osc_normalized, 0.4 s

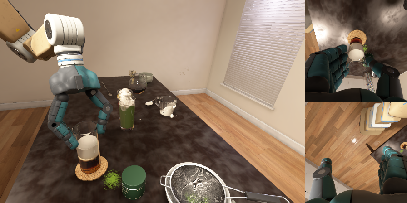R 289 -338 568, 0 0 -100, 0 100 0, 156, tips 0 -96 181, 43 93 184, 14 93 184, -14 93 184, -43 93 184. L 363 326 154, 27 -16 -95, 51 86 0, 53, tips 0 42 180, 43 -37 184, 14 -37 184, -14 -37 184, -43 -37 184. Camera 678 74 437, -36 82 -44, 90 43 7

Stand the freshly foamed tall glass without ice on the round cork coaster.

[0.000, 0.000, 0.000, 0.000, 0.000, 0.000, -1.00, 0.000, 0.000, 0.000, 0.000, 0.000, 0.000, 0.000, 0.000, 0.000, 0.000, 0.000, 0.000, 0.000, 0.000, 0.000, -0.015, 0.024, -0.021, 0.000, 0.000, 0.000, 0.50, 0.000, 0.000, 0.000, 0.000, 0.000, 0.000, 0.000, 0.000, 0.000, 0.000, 0.000, 0.000, 0.000, 0.000, 0.000]
